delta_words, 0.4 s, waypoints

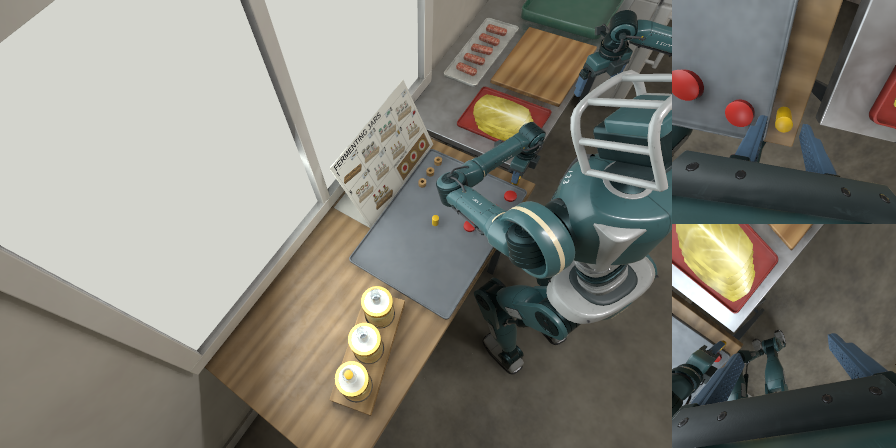R 617 1115 1030, 0 100 0, 94 0 34, 110. L 405 1347 884, 0 100 0, 57 0 82, 43. Base. Camera 1400, -14 87 48, 99 16 0

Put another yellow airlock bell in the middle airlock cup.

L left 1 down 8 away 1 tipaway 0 close 26
